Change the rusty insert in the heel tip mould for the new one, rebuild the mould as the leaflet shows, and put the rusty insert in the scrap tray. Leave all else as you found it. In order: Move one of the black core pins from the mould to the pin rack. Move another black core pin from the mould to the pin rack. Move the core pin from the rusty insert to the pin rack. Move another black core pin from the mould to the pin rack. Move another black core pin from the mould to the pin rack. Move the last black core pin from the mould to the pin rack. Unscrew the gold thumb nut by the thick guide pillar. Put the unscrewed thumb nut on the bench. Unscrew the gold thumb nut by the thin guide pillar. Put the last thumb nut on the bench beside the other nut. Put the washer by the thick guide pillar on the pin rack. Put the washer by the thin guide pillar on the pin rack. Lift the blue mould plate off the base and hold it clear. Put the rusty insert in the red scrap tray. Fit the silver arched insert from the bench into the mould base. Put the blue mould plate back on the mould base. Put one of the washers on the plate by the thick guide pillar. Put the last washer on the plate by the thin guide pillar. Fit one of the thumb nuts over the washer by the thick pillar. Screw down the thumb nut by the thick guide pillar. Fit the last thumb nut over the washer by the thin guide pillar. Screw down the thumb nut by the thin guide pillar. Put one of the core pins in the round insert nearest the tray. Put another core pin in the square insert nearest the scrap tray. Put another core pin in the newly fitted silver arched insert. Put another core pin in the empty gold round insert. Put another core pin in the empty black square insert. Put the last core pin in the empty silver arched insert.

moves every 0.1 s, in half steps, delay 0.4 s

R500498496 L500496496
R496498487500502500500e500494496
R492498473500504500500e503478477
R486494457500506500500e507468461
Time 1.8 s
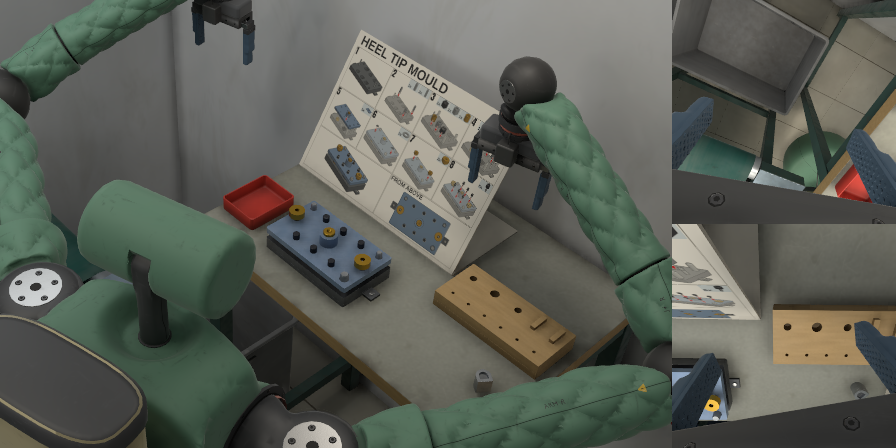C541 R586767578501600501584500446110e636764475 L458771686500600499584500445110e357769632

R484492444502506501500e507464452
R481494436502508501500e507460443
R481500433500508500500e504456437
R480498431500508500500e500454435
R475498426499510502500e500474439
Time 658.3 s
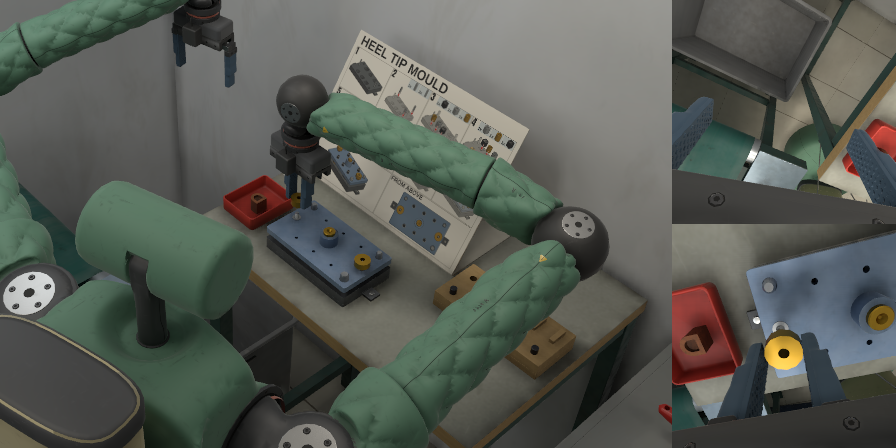C541 R498794599501600501569500427029e603752531 L451772667500600500584500445110e341761624

hold
R503498495
R505500494
hold
hold
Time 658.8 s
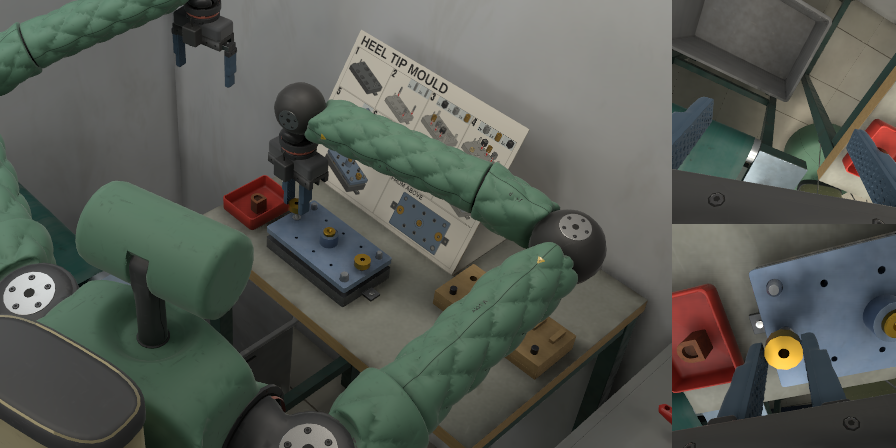C541 R498798600501600501569500427029e603754531 L451772667500600500584500445110e341761624

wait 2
R499498497
hold
R501500498
R501500498
R501500498
R501500498
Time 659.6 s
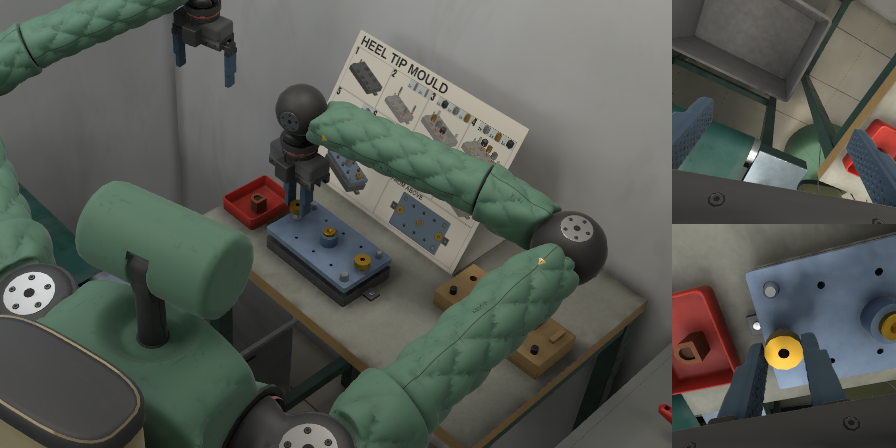C541 R498798599501600501569500427029e604754531 L451772667500600500584500445110e341761624

R502500496
R502500496
R501502498
hold
R501500498
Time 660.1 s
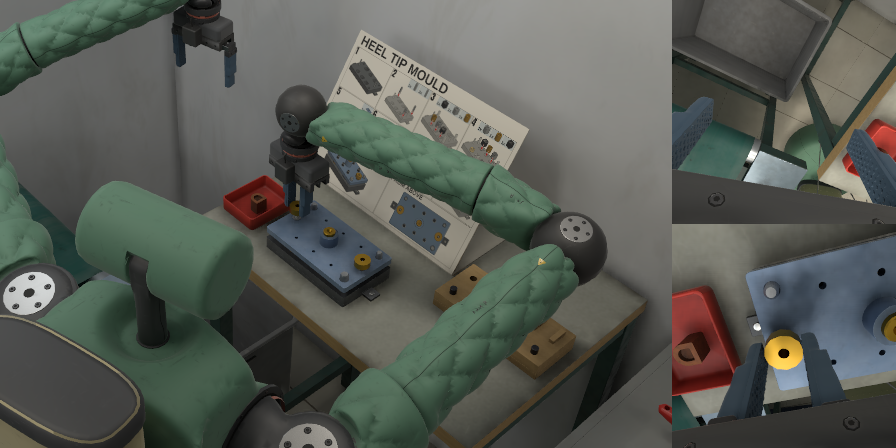C541 R498799600501600501569500427029e604755531 L451772667500600500584500445110e341761624

R502500496
R502502496
R501496498
hold
hold
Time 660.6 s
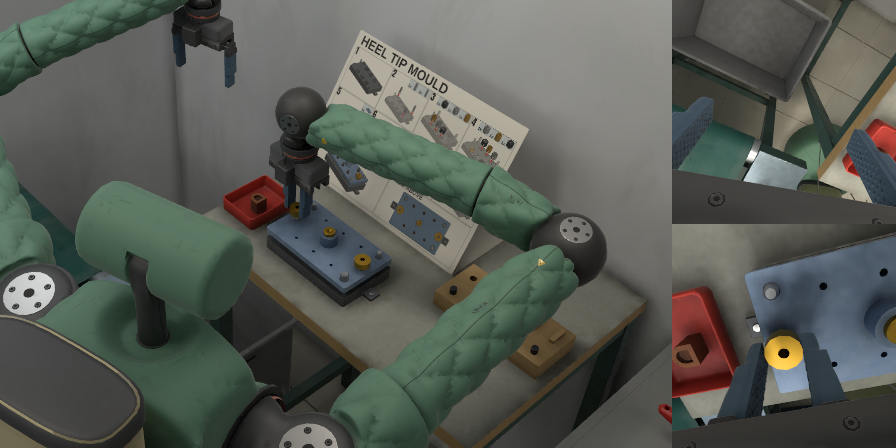C541 R498800600501600501569500427029e604756531 L451772667500600500584500445110e341761624

hold
hold
R502496496500500500505
hold
hold
R501496498
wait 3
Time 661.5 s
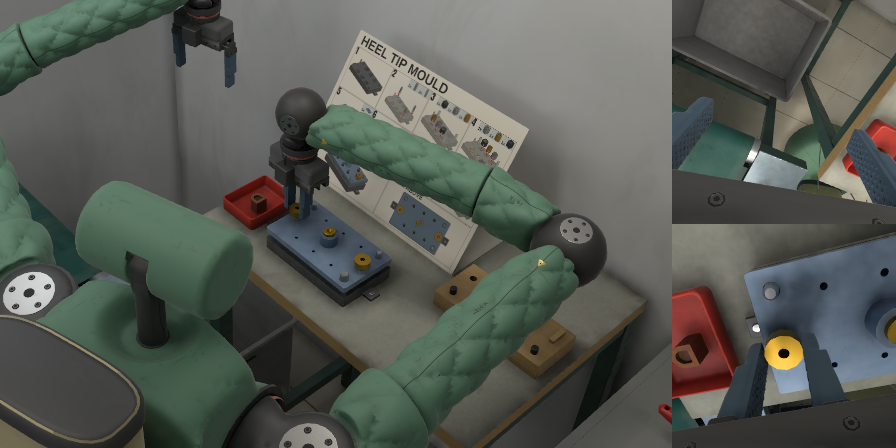C541 R498800599501600501569500427029e604756531 L451772667500600500584500445110e341761624

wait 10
R501496498500504500500
R501496498500516500500
R501496498500526500500
R501496498500532500500
R501496498501532498500
R501496498501532498500
R501496498500532500500
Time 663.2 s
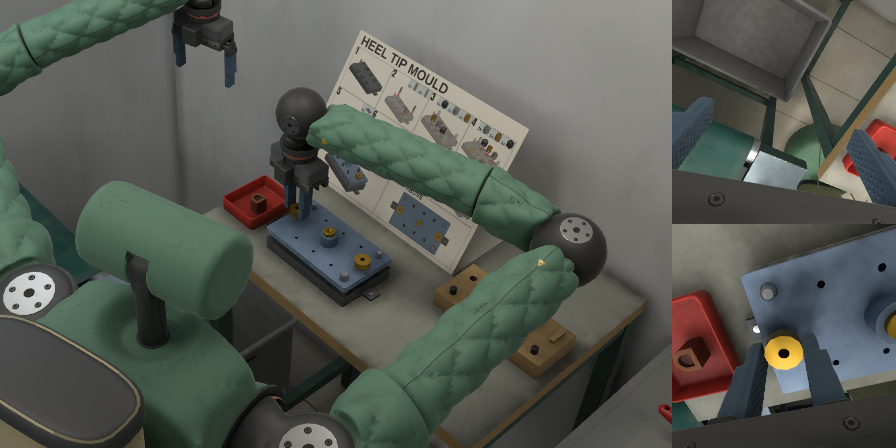C541 R498800599501600500563500422029e604756531 L451772667500600500584500445110e341761624

R501496498500532500500
R501496498500532500500
R501496498500532500500
R501496498500530500500
R501496498501532498500
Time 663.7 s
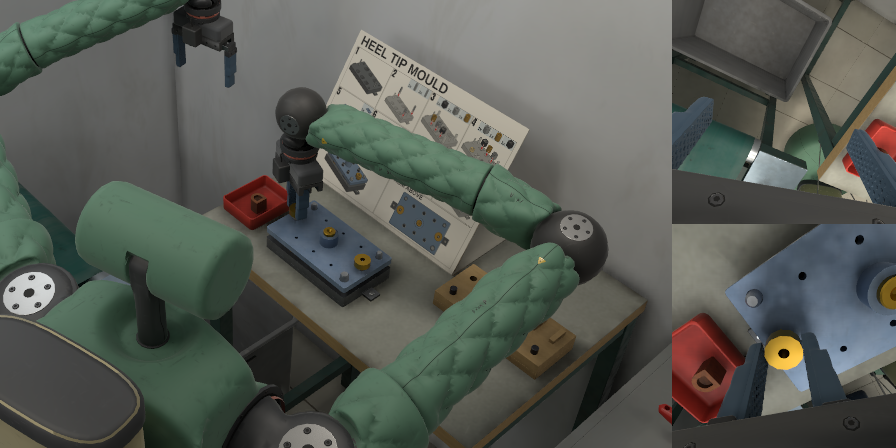C541 R498800600501600500535500406029e604754531 L451772667500600500584500445110e341761624

R501496498501532498500
R501496498500532500500
R501496498500532500500
R501496498500530500500
R501496498500530500500
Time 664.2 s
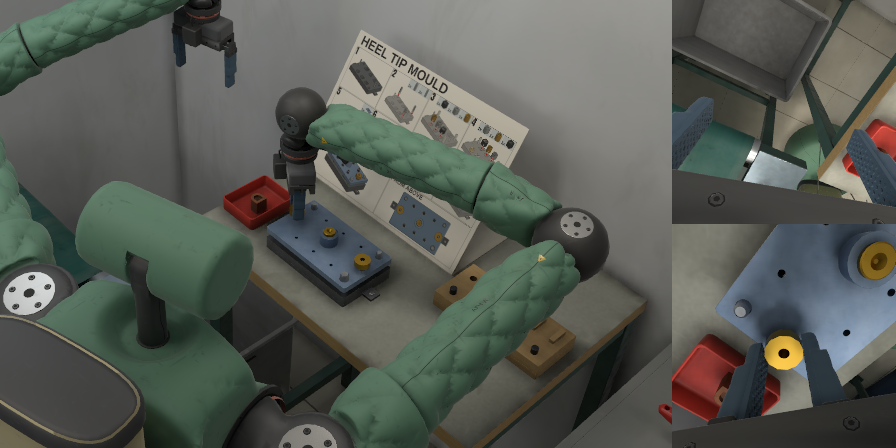C541 R499800600501600500507500400029e604752530 L451772667500600500584500445110e341761624

R501496498500532500500
R501496498500528500500
R501496498500516500500
hold
hold
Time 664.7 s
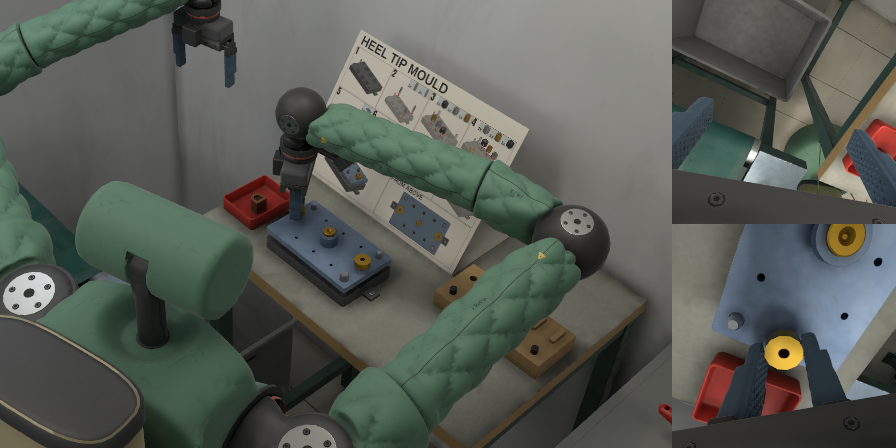C541 R499800600501600500482500402029e604751530 L451772667500600500584500445110e341761624

R501496498500510500500
R501496498500538500500
R501496498500564500500
R501496498500576500500
R501496498500578500500
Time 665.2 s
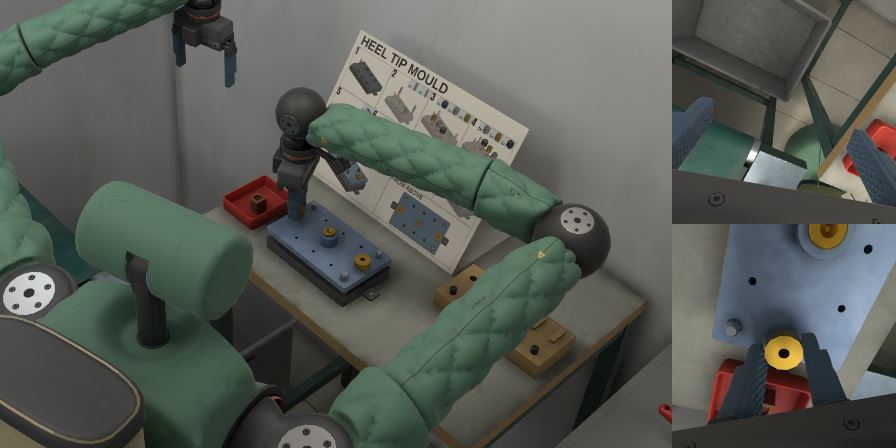C541 R499800600501600499471500404029e604750530 L451772667500600500584500445110e341761624

R502496496500578500500
R502496496501576498500
R501496498501578498500
R501498498500578500500
R501498498500576500500
